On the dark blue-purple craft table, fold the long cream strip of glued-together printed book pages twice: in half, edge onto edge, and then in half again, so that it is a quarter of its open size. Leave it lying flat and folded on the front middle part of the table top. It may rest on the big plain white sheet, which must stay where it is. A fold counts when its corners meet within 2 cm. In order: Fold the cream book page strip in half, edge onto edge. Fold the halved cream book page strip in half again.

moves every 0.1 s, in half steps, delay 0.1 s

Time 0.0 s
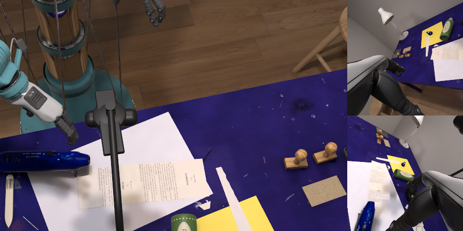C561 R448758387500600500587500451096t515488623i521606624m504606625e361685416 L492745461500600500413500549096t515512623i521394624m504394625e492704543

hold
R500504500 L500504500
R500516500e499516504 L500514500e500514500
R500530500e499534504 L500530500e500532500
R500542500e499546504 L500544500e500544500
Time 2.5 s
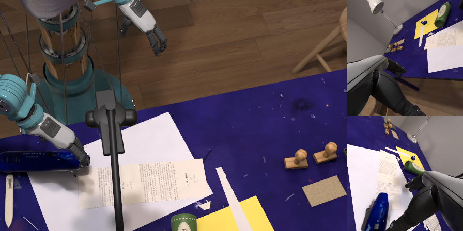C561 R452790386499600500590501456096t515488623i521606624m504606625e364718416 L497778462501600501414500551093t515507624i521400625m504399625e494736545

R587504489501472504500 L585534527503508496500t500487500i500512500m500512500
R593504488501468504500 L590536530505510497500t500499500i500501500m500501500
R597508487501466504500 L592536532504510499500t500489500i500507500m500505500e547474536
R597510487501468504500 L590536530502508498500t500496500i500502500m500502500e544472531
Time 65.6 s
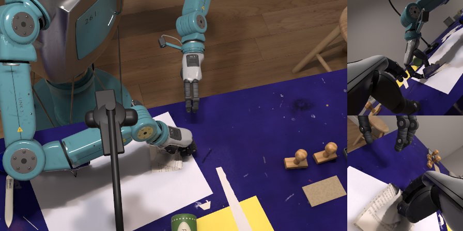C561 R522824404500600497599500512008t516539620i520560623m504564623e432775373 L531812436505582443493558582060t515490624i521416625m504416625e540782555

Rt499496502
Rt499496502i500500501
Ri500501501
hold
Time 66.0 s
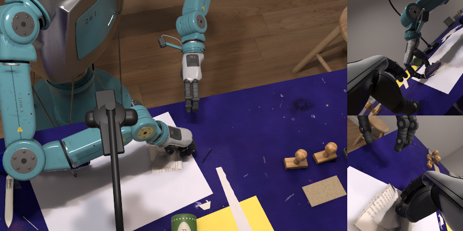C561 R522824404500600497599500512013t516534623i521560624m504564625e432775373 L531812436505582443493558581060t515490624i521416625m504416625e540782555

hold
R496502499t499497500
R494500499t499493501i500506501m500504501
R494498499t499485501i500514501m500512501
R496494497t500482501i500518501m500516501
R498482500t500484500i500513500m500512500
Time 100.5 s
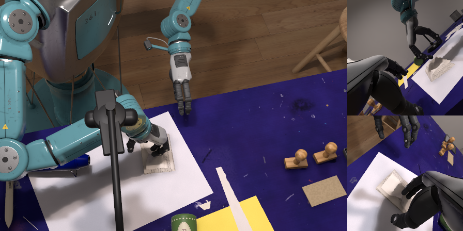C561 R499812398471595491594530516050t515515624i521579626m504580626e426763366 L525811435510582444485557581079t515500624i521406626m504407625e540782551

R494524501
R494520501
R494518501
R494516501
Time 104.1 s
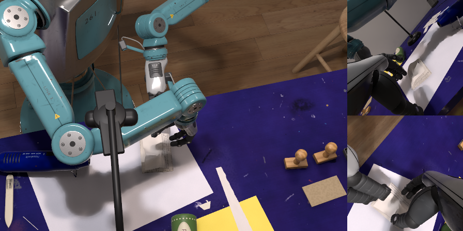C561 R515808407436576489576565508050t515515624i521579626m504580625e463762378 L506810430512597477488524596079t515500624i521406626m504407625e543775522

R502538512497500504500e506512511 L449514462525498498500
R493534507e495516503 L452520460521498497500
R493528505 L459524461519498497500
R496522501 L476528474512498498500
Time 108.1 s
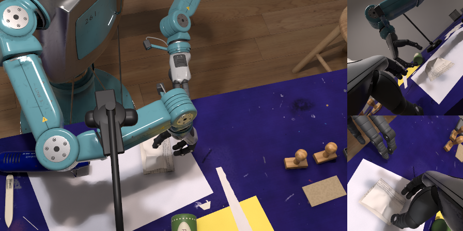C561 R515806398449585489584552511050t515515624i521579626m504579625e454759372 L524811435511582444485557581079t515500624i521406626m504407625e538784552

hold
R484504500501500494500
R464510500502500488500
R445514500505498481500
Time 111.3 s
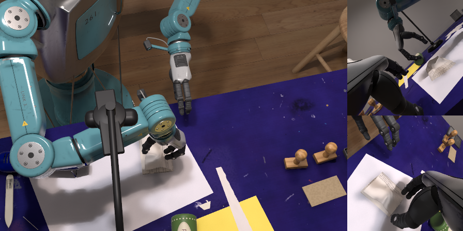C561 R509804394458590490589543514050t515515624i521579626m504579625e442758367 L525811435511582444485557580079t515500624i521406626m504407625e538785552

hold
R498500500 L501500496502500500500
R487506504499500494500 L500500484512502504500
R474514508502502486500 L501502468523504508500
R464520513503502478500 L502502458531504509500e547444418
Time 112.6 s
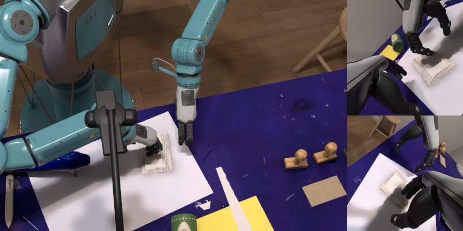C561 R495815399483598494597517514050t515515624i521579626m504579625e415758365 L525814416496600495486504599079t515500624i521406626m504407625e547759512

R498522500 L488526486
R498518502 L486530496
R496516501 L486528498
R496514499 L486522498
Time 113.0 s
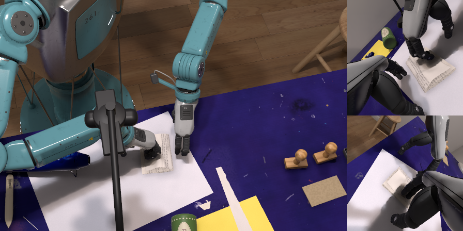C561 R495819399483598494597517514050t515515624i521579626m504579625e414760366 L523819413494600505488494599079t515500624i521406626m504407625e543759504

R496512499 L490518498
R498508500
L498502500
hold
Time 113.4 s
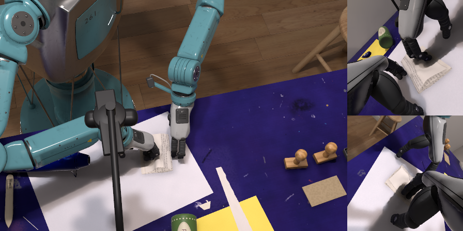C561 R494822399483598494597517514050t515515624i521579626m504579625e414760366 L521823412494600505488495599079t515500624i521406626m504407625e542762503

hold
Ri499500500 L496502499
L494502501
R502500500
R506500501m500501500
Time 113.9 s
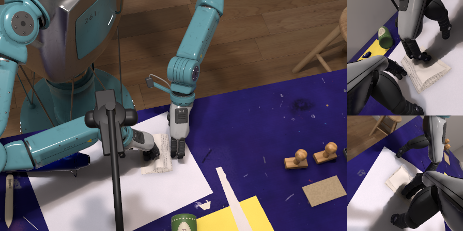C561 R494822399484598494597517514049t515515624i521579626m504579625e414760366 L520823412494600504487495599079t515500624i521406626m504407625e542762503

R508500499i500501500 Li500501499
R508500499
R506500501
R506500501i501502499 Li501500500
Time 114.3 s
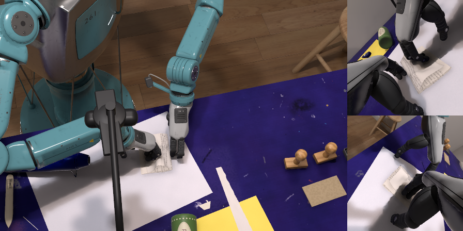C561 R495822399483598494597517514050t515515624i521579626m504580625e415761366 L520823413494600504487495599078t515500624i521407625m504406625e542762503

Lm501501500
hold
hold
Ri500499501
R498498500 L500498500
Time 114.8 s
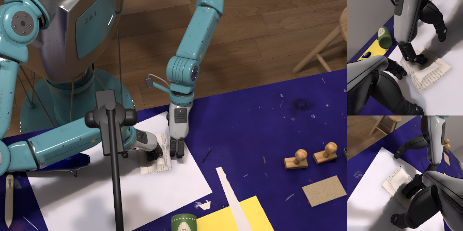C561 R496822399483598494597517514050t515515624i522580625m504580625e416761366 L520823413494600504487495599078t515500624i521407625m504407625e542762503

R496494499 L502492500i500499501
R494488499 L508478499
R494480499 L516464500e514474502
R494474501 L519462507496498499500i500501500m500499500e520474513
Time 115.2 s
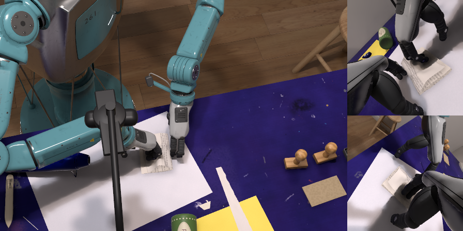C561 R495821399484598494598517514050t515515624i521579626m504580625e415760366 L520821413494600505488495599078t515500624i521406626m505407625e542761503

R494470499 L516468517488498498500
R503466494499502504500 L510478528481498495500
R518462489498502512500 L504488537475498494500
R531460481497500522500 L502496541469496493500
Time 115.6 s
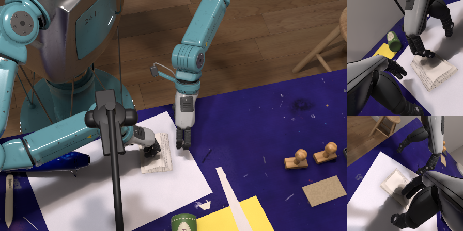C561 R494814398483598494597518514050t515515624i521579626m504580625e414758365 L524814416496600496486503599078t515500624i521407626m505406625e547758510

R540458474496500528500 L501498543467496493500
R542460476496500526500 L499496544467498493500
R535468481497500520500 L499496544469498491500
R522480489498500514500 L500498542469496491500
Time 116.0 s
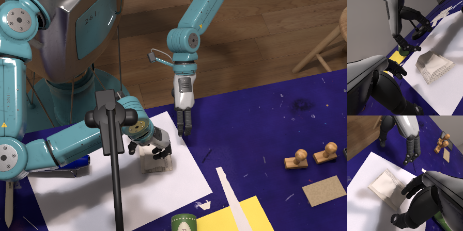C561 R501806394466594492593535513050t515515624i521579626m504580625e429758365 L524813424502596473485527595078t515500624i521407626m505406625e549767527

R509490495 L500500542467496493500
L500498540469496493500
L500498536471496493500
L500500526479498495500
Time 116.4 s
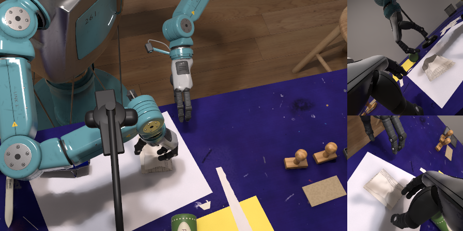C561 R504803392460591491591541512050t515515624i521579626m504580625e435758365 L525812432508587452484549586078t515500624i521407626m505406625e544778545

hold
L500502502
hold
hold
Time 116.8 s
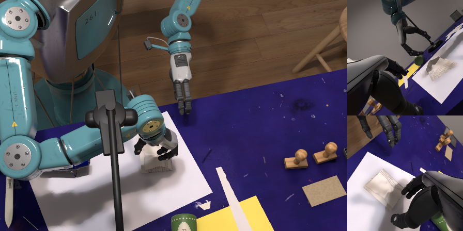C561 R504803392461591491591540512050t515515624i521579626m504580625e435758365 L525811435510582444485557581078t515500624i521407626m505406625e539783551

R512494500t500494500i500506500m500505500e512492500 L504490513504500501500
R529488498t500491500i500509500m500509500 L508478526508500501500
R548478501502500502500 L516464541512500502500e534446526
R561472501503500505500m500504500 L517456549514500502500e538434532
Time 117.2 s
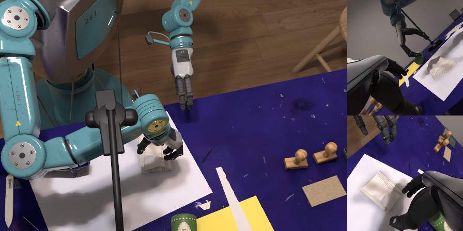C561 R508801392460591491590541512063t515508624i521586626m504586625e438757365 L526808439510584447485554583078t515500624i521407626m505406625e542780553

R567468500503500505500 L515460545512500502500e530440531
R563470500 L509472534510500502500
R551476500500500502500 L505484519
R536482500
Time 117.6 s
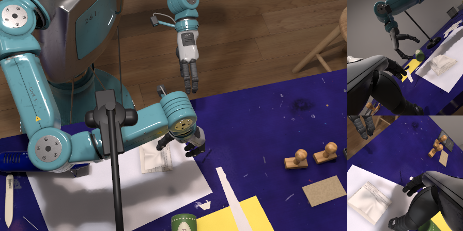C561 R521795392457590494589543513067t515506624i521588626m504588625e452755369 L528801448509588453484547587078t515500624i521407626m505406625e548768559

R520492501500500500500
hold
R500500500
hold
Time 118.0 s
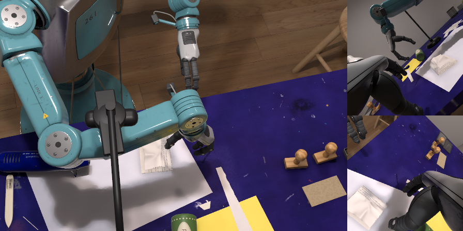C561 R525793392457590494589544513067t515506624i521588626m504588625e457753371 L529801448509588454484547587078t515500624i521407626m505406625e548767560

hold
hold
hold
hold
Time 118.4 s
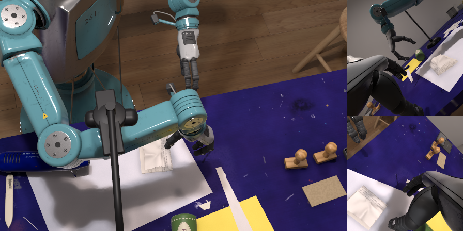C561 R525793392457590493589543513067t515506624i521588626m504588625e457753371 L529801448509588454484547587078t515500624i521407626m505406625e548767560

hold
hold
hold
hold
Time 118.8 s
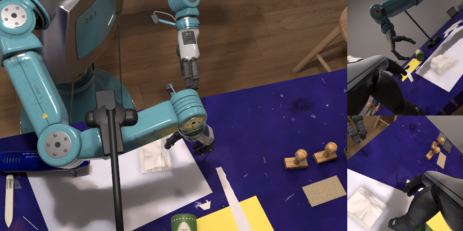C561 R525793392457590493589543513067t515506624i521588626m504588625e457753371 L529801448509588454484547587078t515500624i521407626m505406625e548767560

done
